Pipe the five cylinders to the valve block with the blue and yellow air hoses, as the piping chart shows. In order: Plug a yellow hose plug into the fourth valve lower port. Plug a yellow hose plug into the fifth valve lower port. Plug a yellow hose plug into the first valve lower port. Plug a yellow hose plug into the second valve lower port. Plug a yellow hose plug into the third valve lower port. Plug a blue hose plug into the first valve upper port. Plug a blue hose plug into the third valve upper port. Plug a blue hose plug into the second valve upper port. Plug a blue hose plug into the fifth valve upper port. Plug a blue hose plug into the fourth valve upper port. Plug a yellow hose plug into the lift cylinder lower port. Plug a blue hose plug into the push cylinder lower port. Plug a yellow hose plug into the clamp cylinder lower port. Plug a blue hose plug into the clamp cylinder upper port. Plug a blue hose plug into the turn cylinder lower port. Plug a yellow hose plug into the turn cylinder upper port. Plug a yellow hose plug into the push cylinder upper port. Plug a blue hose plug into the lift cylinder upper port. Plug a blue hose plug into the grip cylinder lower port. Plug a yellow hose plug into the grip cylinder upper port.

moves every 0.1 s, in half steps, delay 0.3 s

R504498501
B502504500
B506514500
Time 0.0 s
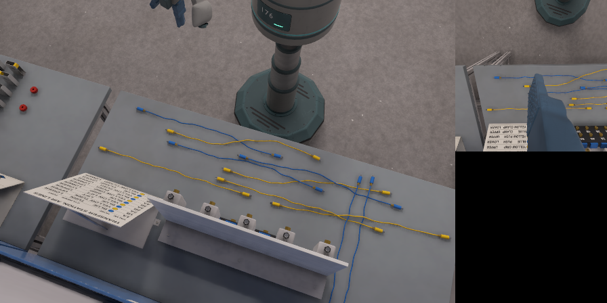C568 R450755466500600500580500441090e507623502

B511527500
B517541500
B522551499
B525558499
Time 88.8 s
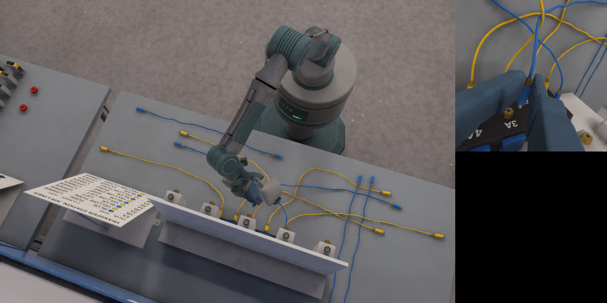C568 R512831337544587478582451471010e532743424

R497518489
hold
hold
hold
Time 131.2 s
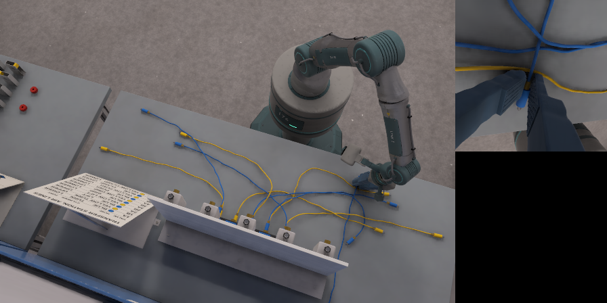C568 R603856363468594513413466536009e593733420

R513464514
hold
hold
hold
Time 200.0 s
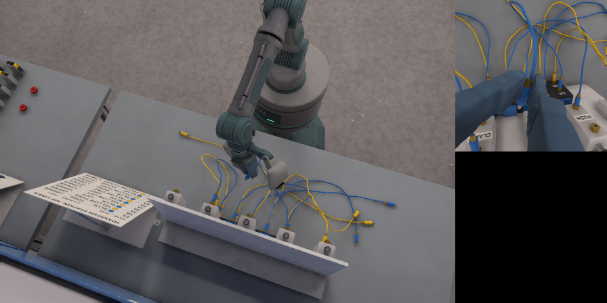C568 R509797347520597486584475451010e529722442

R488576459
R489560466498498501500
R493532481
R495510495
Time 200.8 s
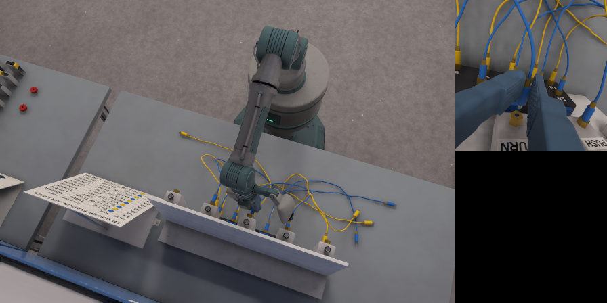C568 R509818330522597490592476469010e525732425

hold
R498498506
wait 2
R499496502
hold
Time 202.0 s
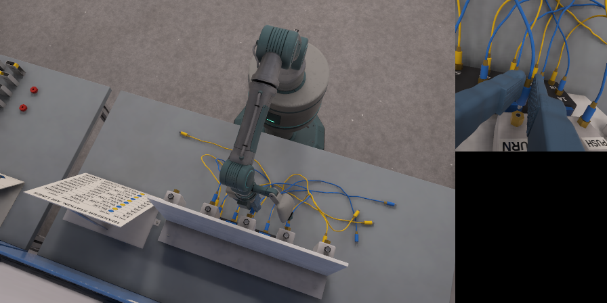C568 R509818329522597490592476468010e524733424

R495498488
R496496486
R494496484
hold
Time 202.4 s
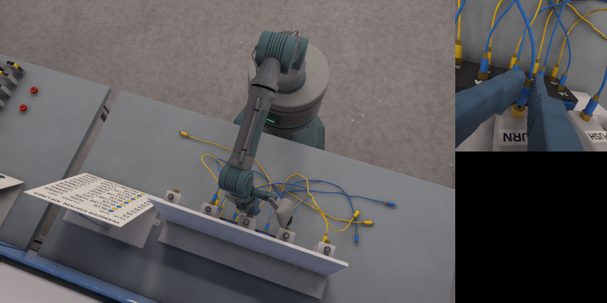C568 R508817327522597490592476468010e523735421

hold
R500496500
R502496507
hold
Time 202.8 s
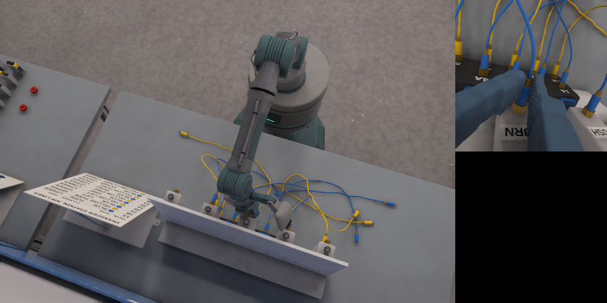C568 R508817325522597491592476468010e523737419

hold
R502496507
hold
hold
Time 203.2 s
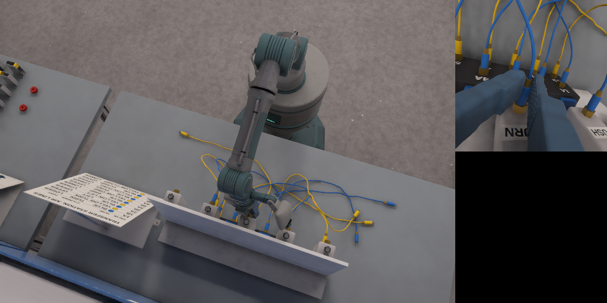C568 R508817325521597490592476468010e523735421

R502496507501498498517
R503496505
hold
R502496501
hold
R501498502
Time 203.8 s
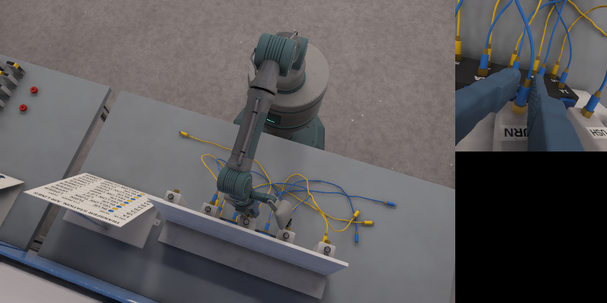C568 R508817325522597490592476469027e523736421

R504494509
R507484519
R511464534
R518442549
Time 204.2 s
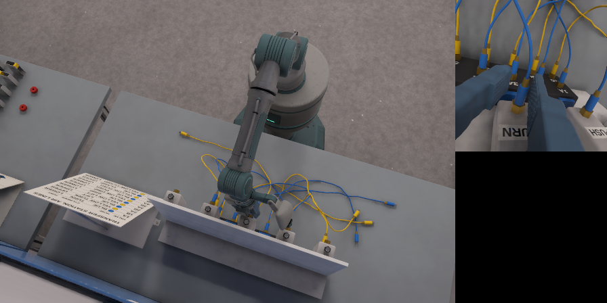C568 R509817325522597490592476469027e523735421

R524434555500494500500
R532442550500486500500
R538466535502476499500
R544486521505468497500
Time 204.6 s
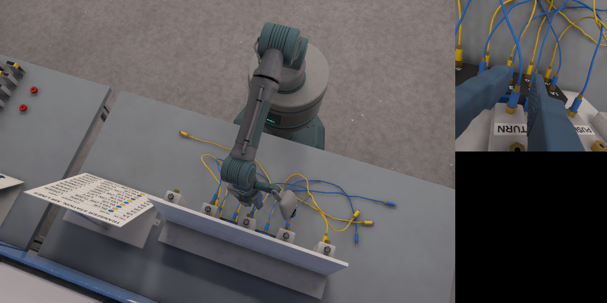C568 R512808333522597490592476470027e526729429

R547500509505462497500
R548504507505458497500
R547506509502458499500
R547508509502458499500
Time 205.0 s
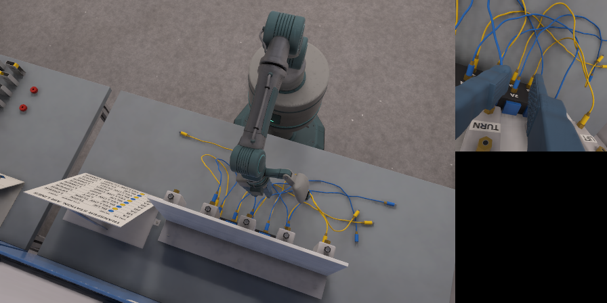C568 R520804338524597496596475489027e529727431

R550508508504460499500
R548506505505460497500
R546504505504460499500
R545504504504458499500
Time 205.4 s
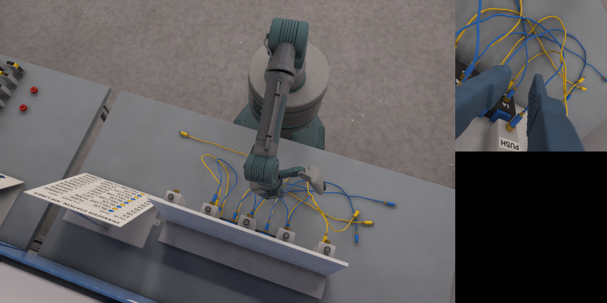C568 R530806339525597506595475516027e533729427

R546506505504458499500
R547508503504460499500
R547506503504460499500
R548506501504460499500
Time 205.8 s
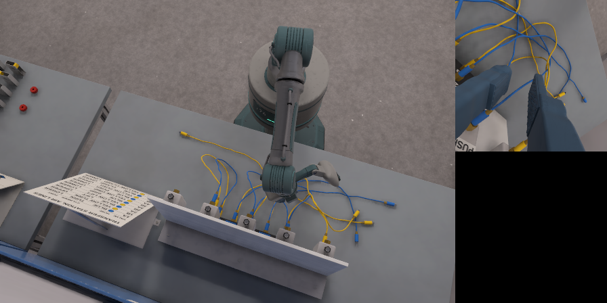C568 R540808339522596516587473542027e536732423

R548506501504460501500
R547506503504460501500
R547506503502458501500
R545508502502458501500
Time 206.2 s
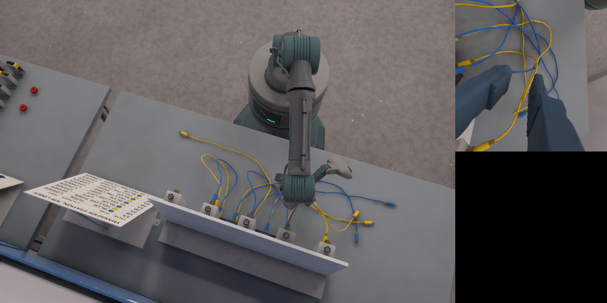C568 R549810339516596524572472564027e541735418

R546508500504460501500
R546506498503460503500
R547506496503460503500
R548506499503460503500
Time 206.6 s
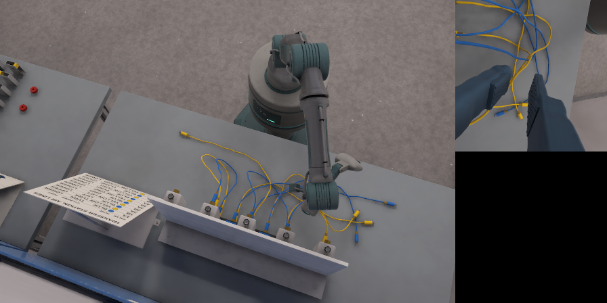C568 R558811338508595529551471581027e547739414

R548508499501460502500
R546508498501460502500
R547506496501460502500
R545504494501460502500
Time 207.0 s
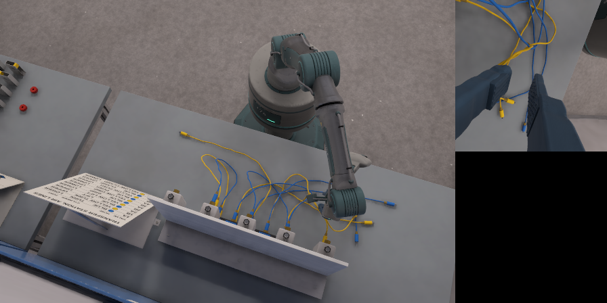C568 R568813337497595532527470591027e555743410

R546506492501458502500
R544506491501460502500
R544508491501460504500
R541506493501460504500
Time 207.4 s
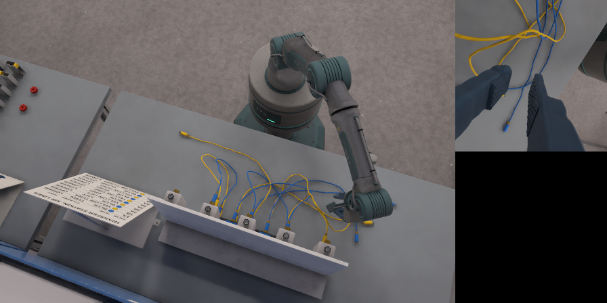C568 R577815336486594531500469595027e562747408

R543506493501458504500
R541508493499460504500
R541514493499460504500
R537518494499460504500
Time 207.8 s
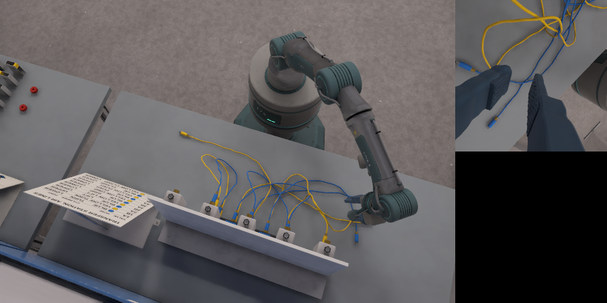C568 R586817333476593526475468591027e570752406

R531526494499458504500
R522534494499460504500
R516546494499464504500
R512558495498468501500
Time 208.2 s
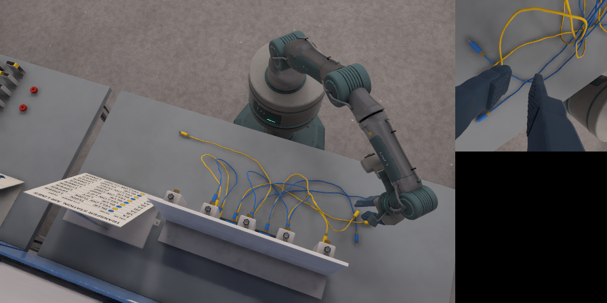C568 R594821331467593518451467580027e576754406

R509574496498478501500
R506582500498488499500
R504584501
R501568502
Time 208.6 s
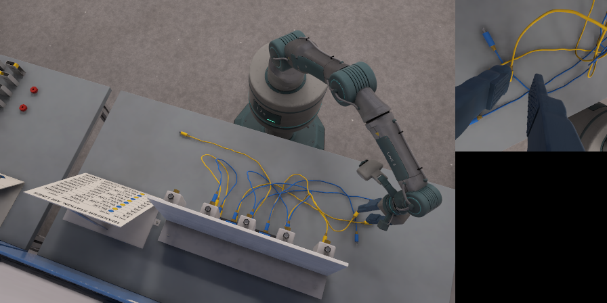C568 R596833330462592510435466568027e580755407

R501538504
R501512504
hold
hold
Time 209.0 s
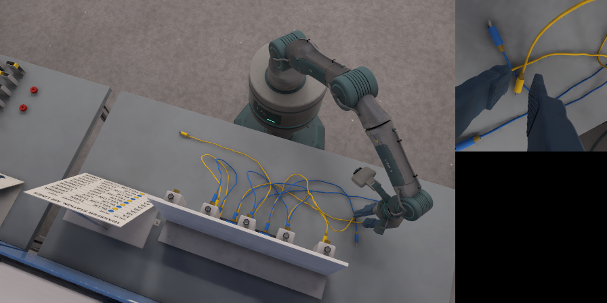C568 R597847330462592509434466567027e581759405

hold
R493514510498498501488
R487532517497496503500
R489540518
R494534507
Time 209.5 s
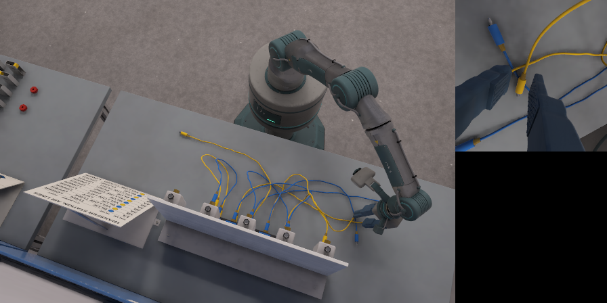C568 R597848330462592508434467567026e581758406

R497528503
R497522503
R499512504
hold
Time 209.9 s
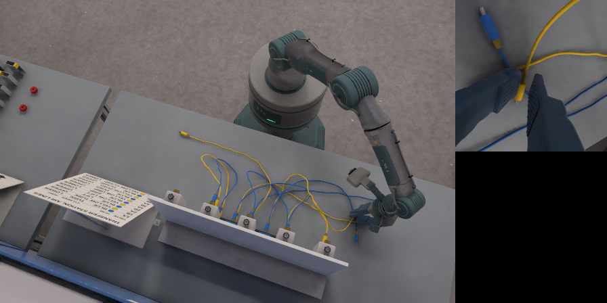C568 R595856332461592507433466566015e581759405

hold
hold
hold
hold
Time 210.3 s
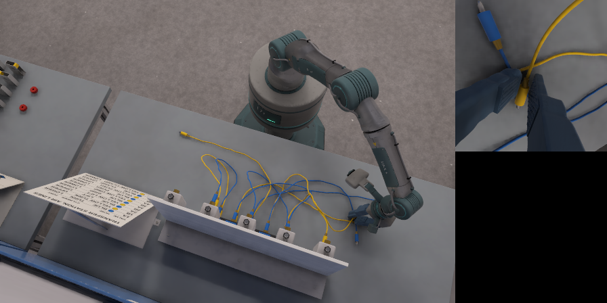C568 R595858332461592507433466566014e582759405

R499496502500498500486
hold
hold
R499498504
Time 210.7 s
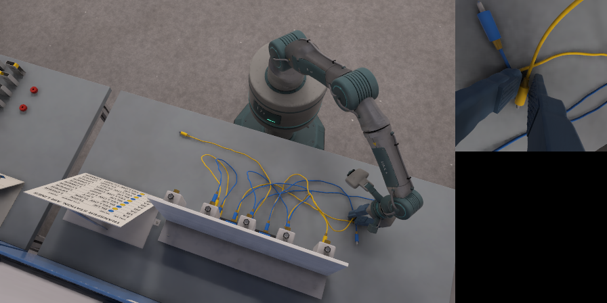C568 R595858332461592507433466566014e581759405

R499482504
R499456502
R493428502
R484414506
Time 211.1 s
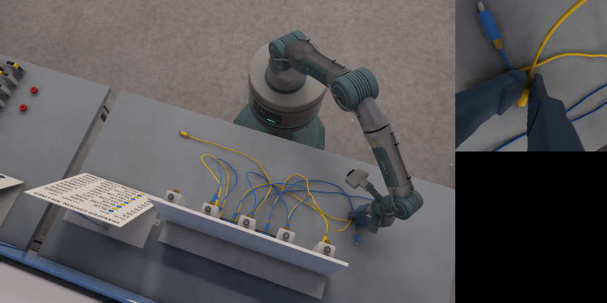C568 R595857332461592507433466566009e581759405

R475414510
R474420511
R481440509
R490466506
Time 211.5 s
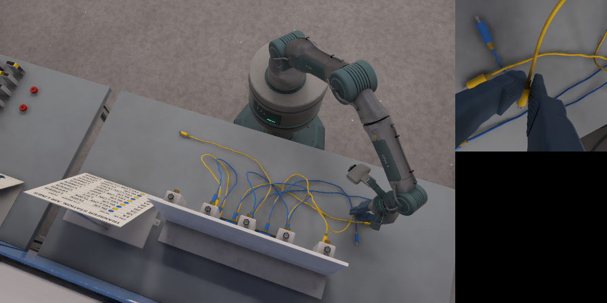C568 R592842332461592506432467566009e578752409

R497490503
hold
hold
R494478507500516500500
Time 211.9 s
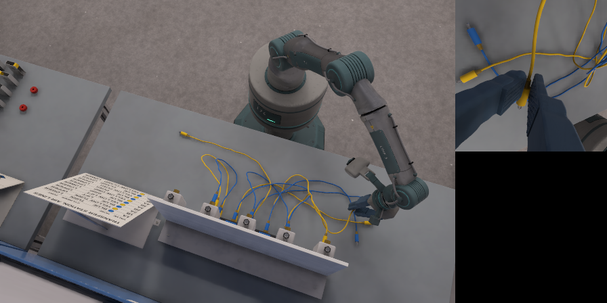C568 R590834333461592507432466566009e576748412

R487460509501532498500
R483450510501542496500
R482452512502542494500
R482452512501540496500
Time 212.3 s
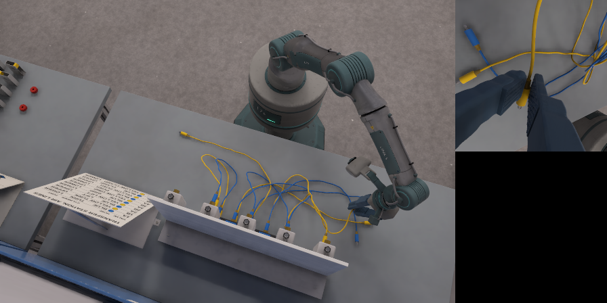C568 R589831334462592511439466572009e575748411

R478452511501540496500
R473458513501540496500
R467464516499542496500
R462470516499542496500
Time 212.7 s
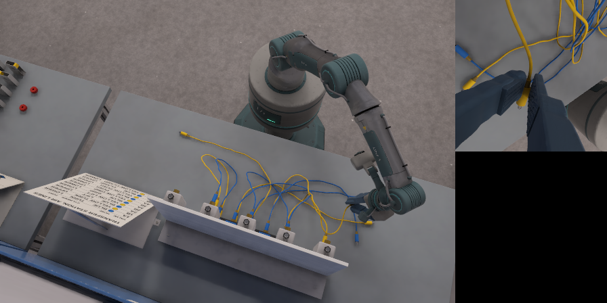C568 R585822336469593521461468586009e571748410

R458474515499542496500
R456478515499540496500
R456478517499540496500
R456478517499540496500
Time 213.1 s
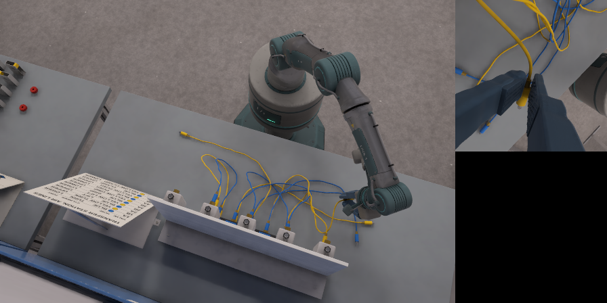C568 R578816338479594528487469594009e564745410

R454476514499542498500
R455476512499540498500
R455476512499540498500
R454478514499540498500
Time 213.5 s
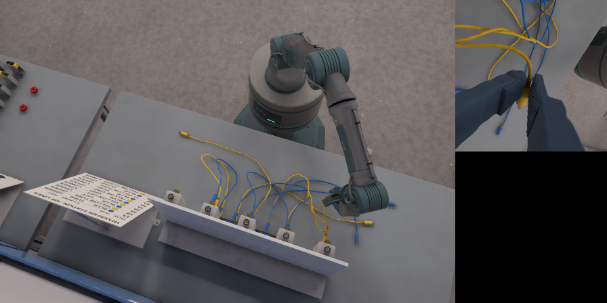C568 R569812341490594532513470594009e557741413

R455478512497542497500
R456478510497540497500
R455480506497540497500
R455480506497540497500
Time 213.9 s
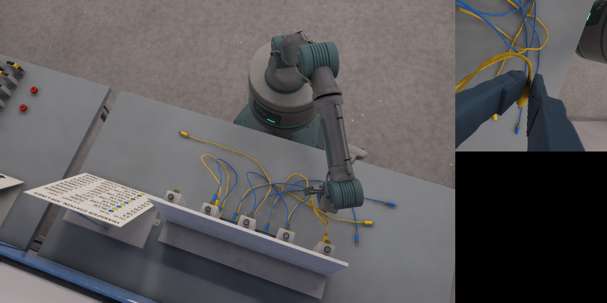C568 R560808343501595532538470587009e550737416

R455480506496542499500
R456476509494542498500
R455478506494540498500
R453476506494540498500
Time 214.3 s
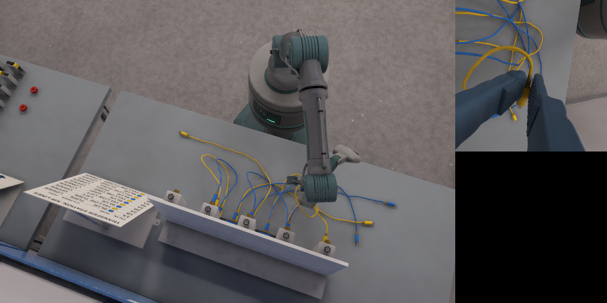C568 R551805343511595528561471574009e544733420

R453478504496540499500
R454478502496542499500
R454478500496540501500
R454476500496540501500
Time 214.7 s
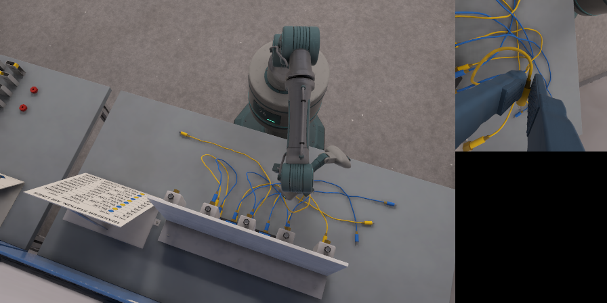C568 R542801344519596520579472554009e538730425

R456476500496540501500
R453478497496542501500
R451478497496542501500
R450478494494540500500
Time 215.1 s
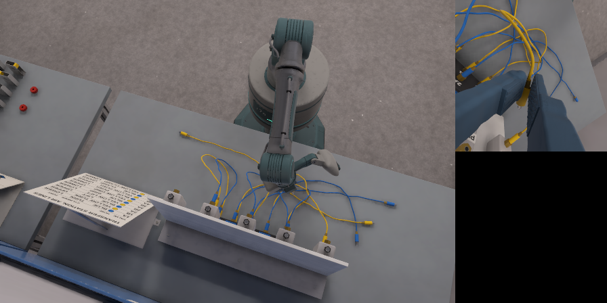C568 R533797344524596512592474530009e534728429

R450478492496540501500
R451478490495540503500
R452476487495542503500
R456480486495540503500
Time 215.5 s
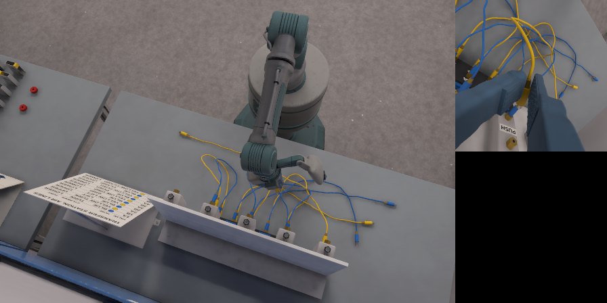C568 R524793342526597502597474504008e531726433

R457488482495538503500
R463510475497528503500
R469532469498520501500
R478550467
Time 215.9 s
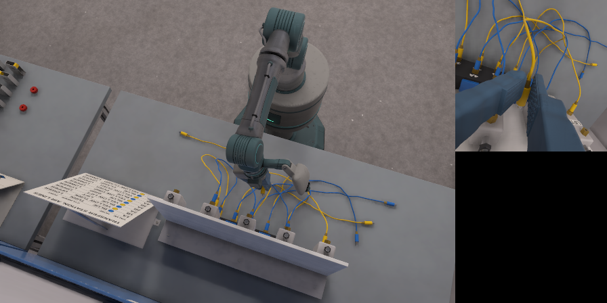C568 R514790339523597492594475477008e528726434

R485552471
R494534484
hold
hold
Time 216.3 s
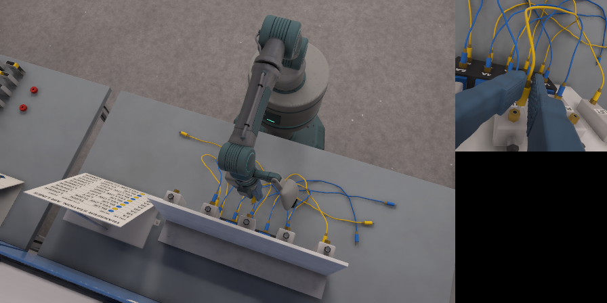C568 R509798332522597490592476469008e525730429

R499496504500502500500
hold
hold
hold
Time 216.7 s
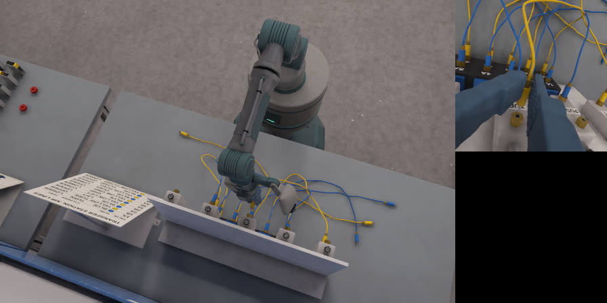C568 R509800331522597489592476469008e525730428

R500496494
R496494484
R495496482
R496496486
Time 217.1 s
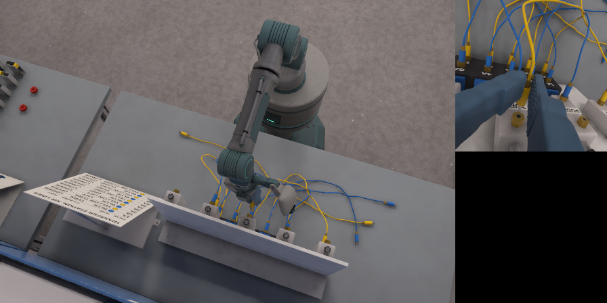C568 R509800331522597489592476469008e525730427

R497496489
R495496488
R496496486
R494496486
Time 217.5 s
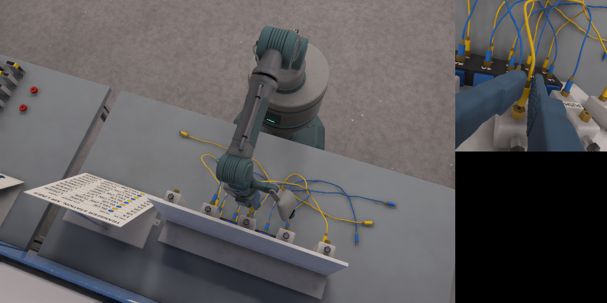C568 R508800327522597490592476468008e524733424

hold
hold
R499498502
R502500507
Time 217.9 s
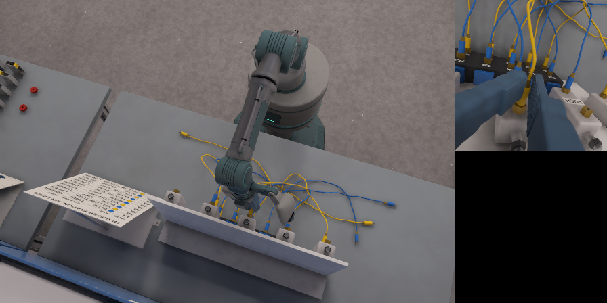C568 R508799325522597491592476468007e523735421

R502500509
hold
hold
R502498507502500501520
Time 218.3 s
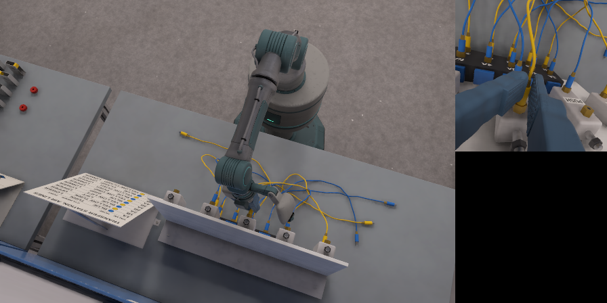C568 R508800325522597489592476469006e524734423

hold
R501498504
hold
R500498500
R501496502
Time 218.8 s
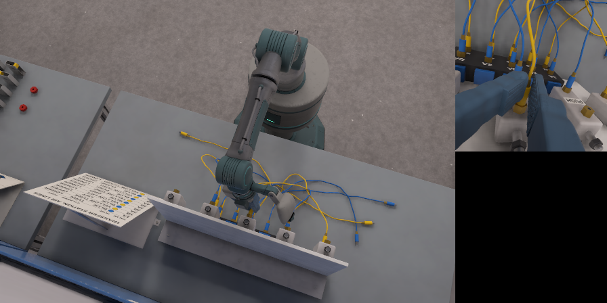C568 R508800326521597489592476469012e524734423

R503492511
R506484522
R510462538
R517444550500498500500
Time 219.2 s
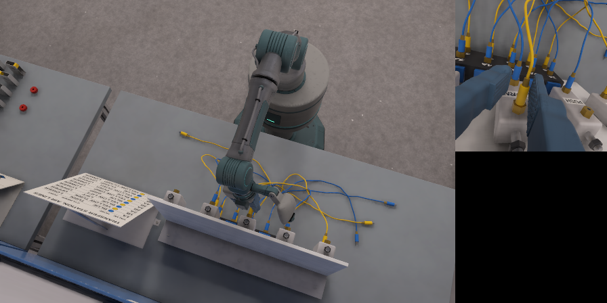C568 R508800325522597490592476468026e524734423

R528440558500494500500
R540452557501488498500
R558478545501476498500
R574502533501466498500
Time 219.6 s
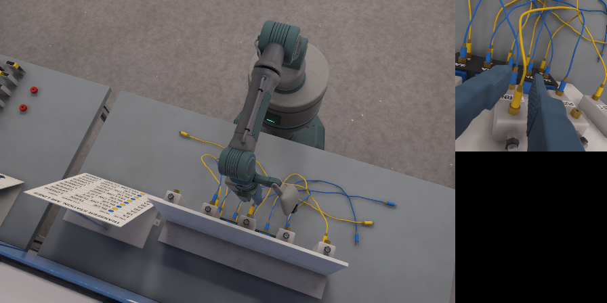C568 R511792333522597490592476469027e527728431

R584520519501460498500
R587524510501460496500
R586526503501460496500
R585528499503460497500
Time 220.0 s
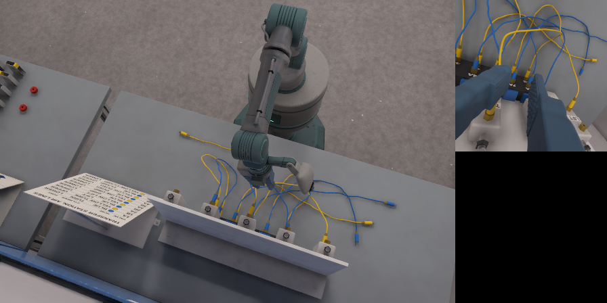C568 R523789341524597494596476486027e532724437

R584528496501460496500
R583528494501460496500
R583530494501460496500
R583532492501460498500
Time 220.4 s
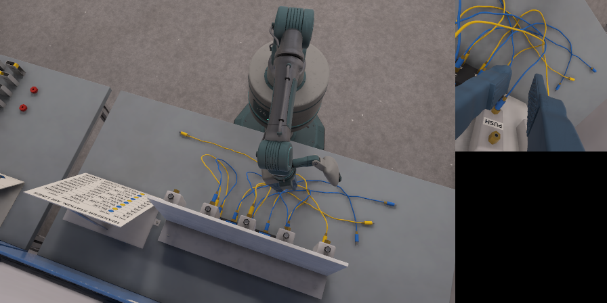C568 R540795341526597502596474513026e537726433

R584532490501460498500
R584530488501460496500
R583528486503460497500
R581530485503460497500
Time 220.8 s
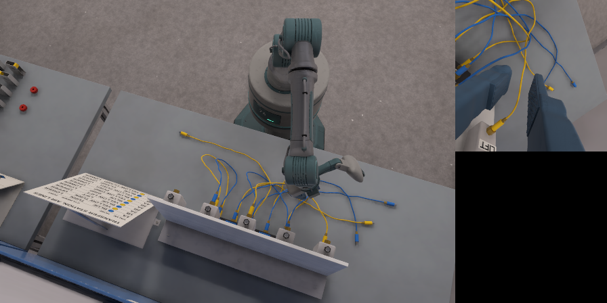C568 R557802338526596510588473539026e543730426

R581530483502460499500
R580530483501460498500
R580530483501460498500
R576530482501460498500
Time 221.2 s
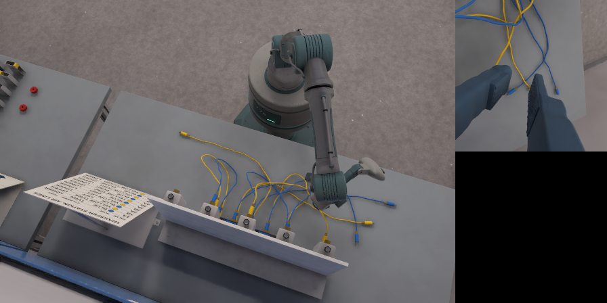C568 R574808335523595519573470561027e551737416

R575532477502460499500
R571536476502460499500
R561548482502460499500
R546558490502460499500
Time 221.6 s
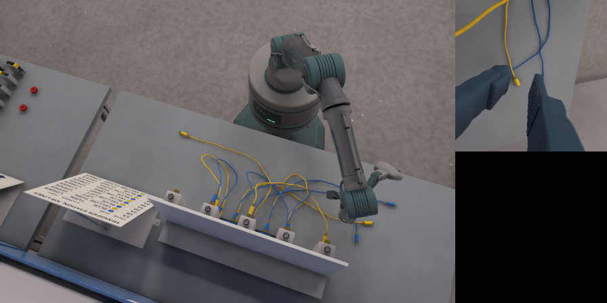C568 R589815331517595525553469579026e560749406

R533572495502460499500
R524584496502460499500
R519588497502464501500
R516584500500468500500
